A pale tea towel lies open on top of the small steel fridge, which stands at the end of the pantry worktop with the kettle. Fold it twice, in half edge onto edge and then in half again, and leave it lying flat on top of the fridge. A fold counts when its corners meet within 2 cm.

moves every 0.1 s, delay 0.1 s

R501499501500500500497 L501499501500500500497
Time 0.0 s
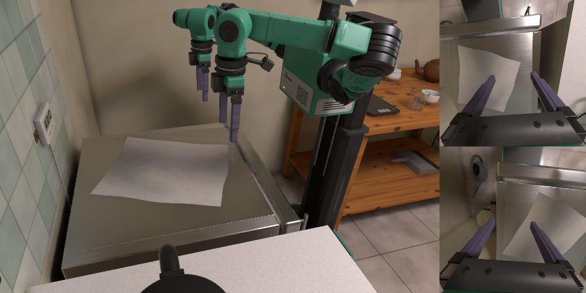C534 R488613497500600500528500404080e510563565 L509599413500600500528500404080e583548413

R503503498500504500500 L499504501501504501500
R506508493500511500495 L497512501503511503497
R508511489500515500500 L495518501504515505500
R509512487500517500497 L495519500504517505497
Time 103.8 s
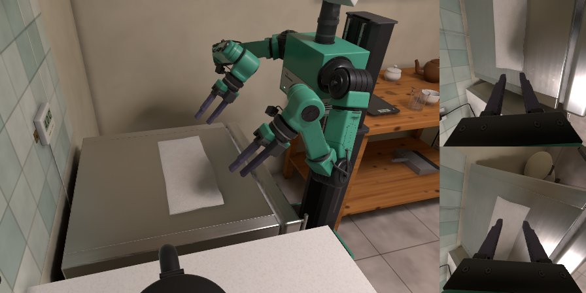C534 R488630482443581486565555552049e506595560 L516625409438578500574559533030e590639430

R497498489509485499504 L507492501513501500500e508491484
R497498488509485499500 L507492500512501499500e507491485
R497498488509485498504 L507492500512501499500e506490486
R497498488509485498500 L507491501513501499500e505490487
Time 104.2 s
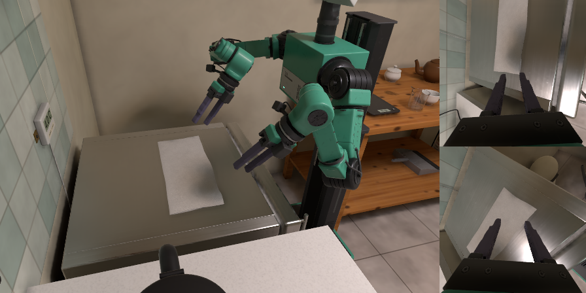C534 R487630477448585486552544573057e506593555 L519623409439577516575551543030e593635424

R497499488509485498504 L507491501512501498500e505490488
R497500488509485498500 L507491501512501497500e505489487
R496500487508485498504 L506491501512501497500e505489488
R496501486508485497500 L506492501511500497500e505490489
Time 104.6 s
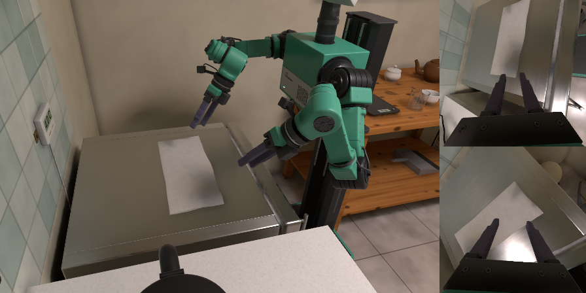C534 R485630471455588487534530589065e506590549 L522619409442575531577539550030e595631418

R496501486508485497504 L506492502511500497500e507490489
R496502486507484498500 L507492502512501497500e509488489
R496503486507484498504 L507493501511501496500e509487489
R496504486507484498500 L506493501511500496500e509487490
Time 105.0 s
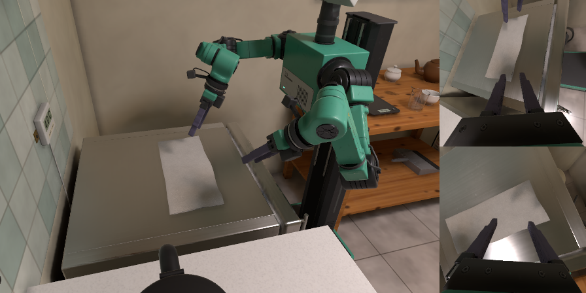C534 R483631464462592489513517598073e508589541 L524616409445571545579526556030e599626414

R495504485507484498504 L505493501511500496500e510486490
R494504484507484498500 L506493501511500496500e510486491
R495505484506484498503 L506494501511500496500e509486492
R496505485505484498500 L505494501511500496500e509486492
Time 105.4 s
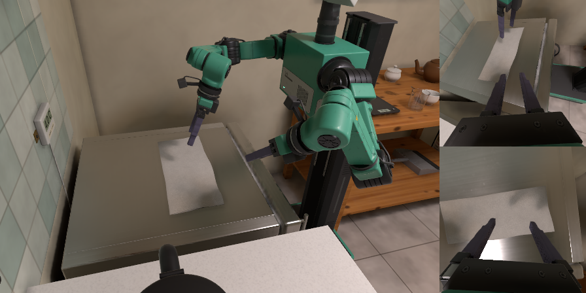C534 R480634457468594491489505599080e511587532 L526613409450566556580511559030e603620410

R495505486505485498500 L505495502509500496500e508486492
R497503492503491499500 L503496502505500497500e504491495
Le500496498
hold
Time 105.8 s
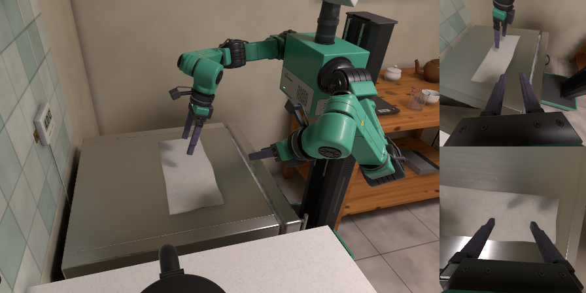C534 R479636452472596492472500596080e514586526 L528612409453562563581500559030e606616408

hold
R501499501
hold
hold
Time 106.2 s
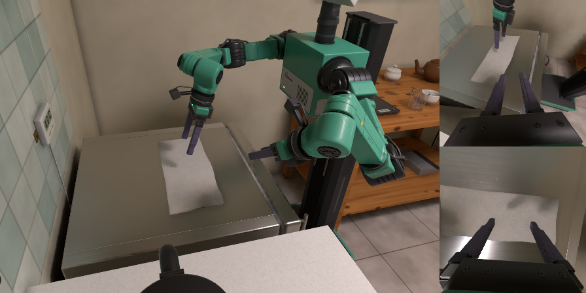C534 R479636452472596492472500596080e514586526 L528612409453562563581500559030e606616408

L501500501
hold
hold
hold
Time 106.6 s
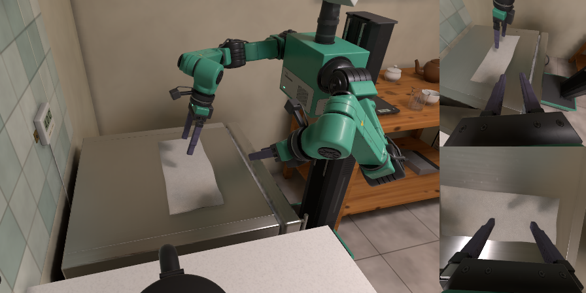C534 R479636452472596492472500596080e514586526 L528612409453562563581500559030e606616408

R501508499
R501518498
R501525499
R501527499
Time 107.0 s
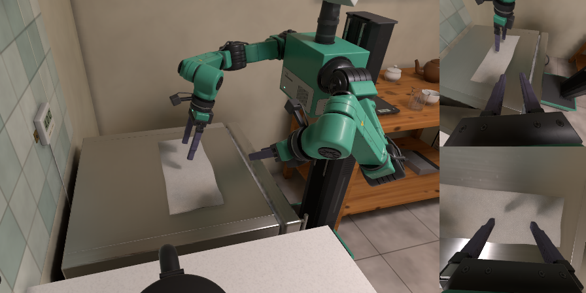C534 R479643451472596492472500596080e514589525 L528612409453562563581500559030e606616408

R501523500
R501517503
R503509512
R506503521
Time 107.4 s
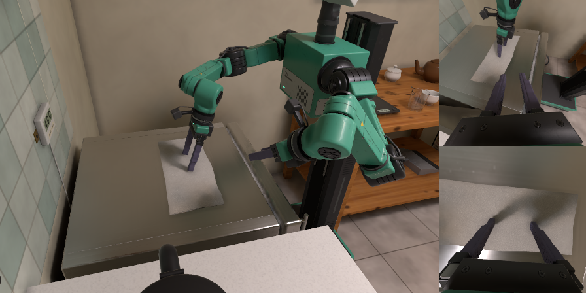C534 R479650452471595492472500596080e513593528 L528612409453562563581500559030e606616408

R508503529
R509503532
R509503533
R510503533501499499500
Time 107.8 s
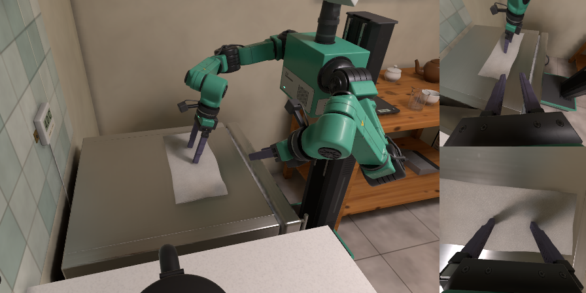C534 R483650464471595491472500596080e508595541 L528612409453562563581500559030e606616408

R510503532
R509503533
R509503533
R510503532
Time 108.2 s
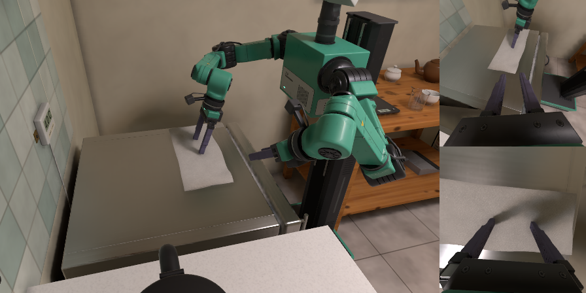C534 R486650477470595491471500596080e506596555 L528612409453562563581500559030e606616408

R509503530 L500499501
R508501526
R505491517
R501480509500500498500
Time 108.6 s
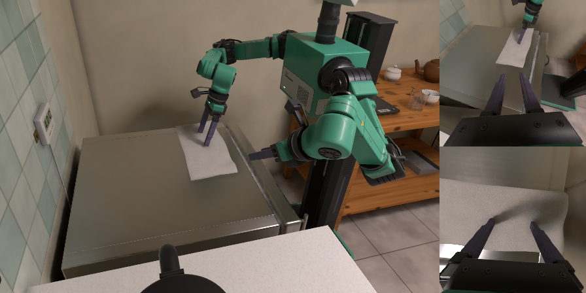C534 R489649487471595491471500596080e507596564 L527612409453562563581500559030e606616408

R498473513496499494500
R497474522492498490500
R496480528489498488500
R495487530488498487500
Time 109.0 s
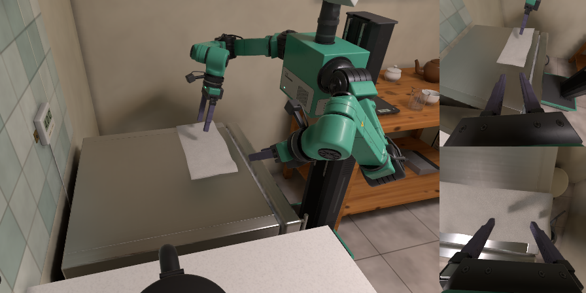C534 R488638495484597481470514594080e509594577 L528612409453562563581500559030e606616408

R494491529488498488500
R494494527488498489500
R495497525487498489500
R495499524486498490500
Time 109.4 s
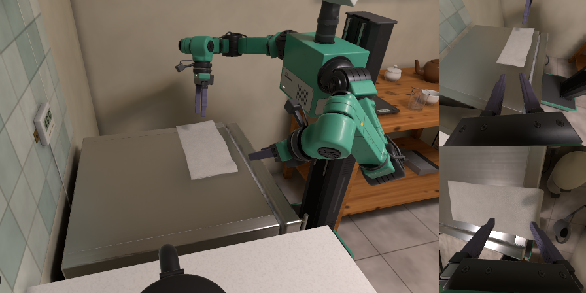C534 R485636507502593462471537588080e517597591 L528612409453562563581500559030e606616408

R495501522485499491500
R496503520484499492500
R496504519484499492500
R495507518486499492500
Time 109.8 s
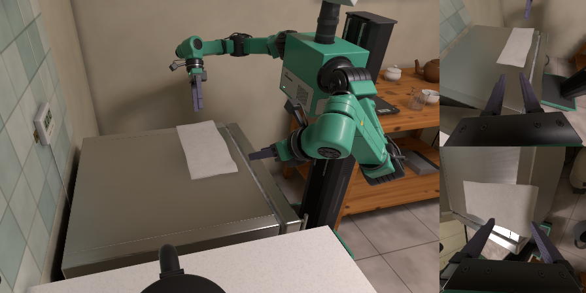C534 R483637516514580442476560576080e525599601 L528612409453562563581500559030e606616408

R496516514488500494500
R498525509491500496500
R500527505
R501524502
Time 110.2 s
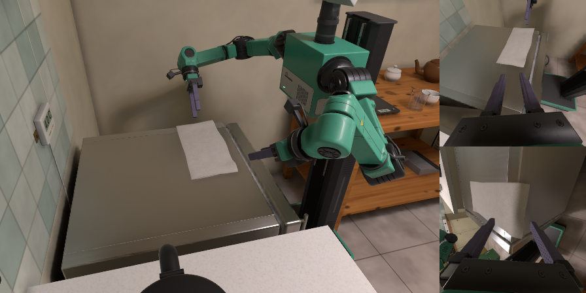C534 R481646520520570432480571568080e528603602 L527612409453562563581500559030e606616408

R501514501
R501504500
hold
hold
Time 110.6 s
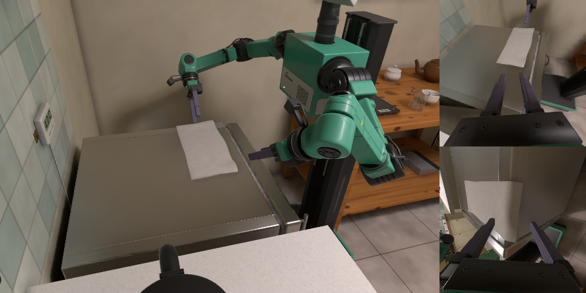C534 R481650520520571432480571568080e529604602 L527612409453562563581500559030e606616408

hold
hold
hold
R501499500
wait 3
R503500494499504503500
R506502487498507507500
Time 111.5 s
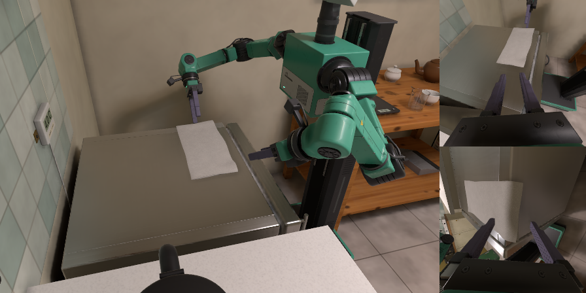C534 R481650519517571431481571568080e529604603 L527612409453562563581500559030e606616408

R507502485498509509500
R507502485497509509500
R507502485497509508500
R506501487497508507482
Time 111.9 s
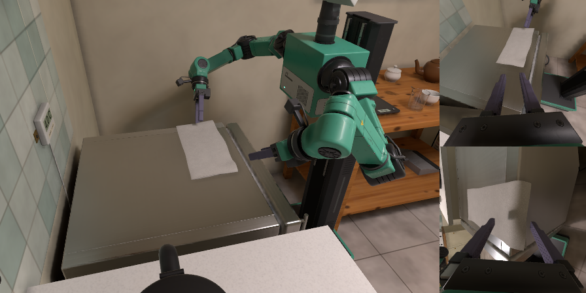C534 R484651512498569428481570568080e534602607 L528612409453562563581500559030e606616408

R503495494498504505500
R501488502499501502470
R499485506
R499486506500500500485
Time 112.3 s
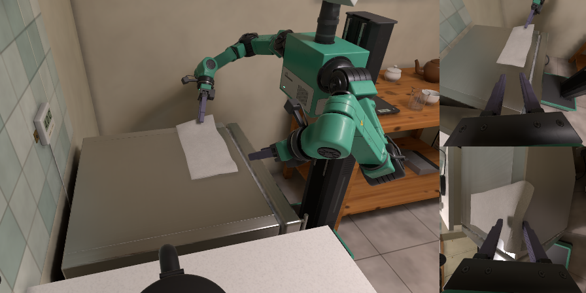C534 R485648511492568427480571568044e536599609 L527612409453562563581500559030e606616408

R500493504
R500500503500500500486
R500502502
R500502502500500500492
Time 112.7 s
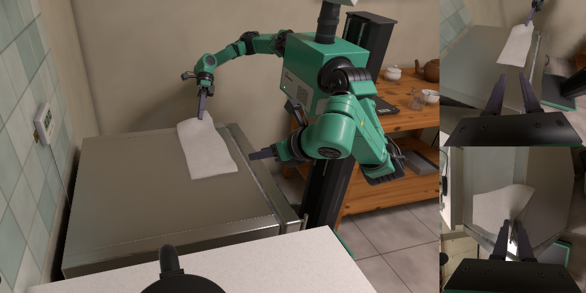C534 R484646512492568427480571568015e537599610 L527612409453562563581500559030e606616408

R501502502500500500492
R501501502500500500495
R500496504
R499491506
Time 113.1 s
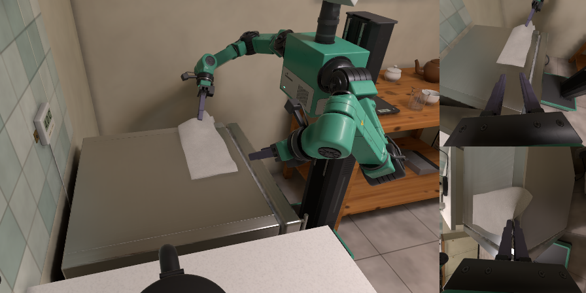C534 R484646513492568427480571568003e537598610 L528612409453562563581500559030e606616408

R499487506500500500500
R499486506
R500491504
R501496501
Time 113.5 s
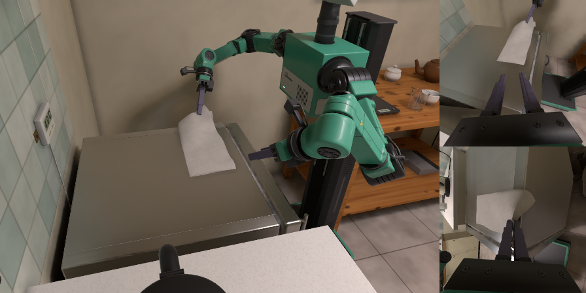C534 R483641515492568427480571568003e538596611 L527612409453562563581500559030e606616408

hold
hold
hold
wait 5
R497498514502500500500
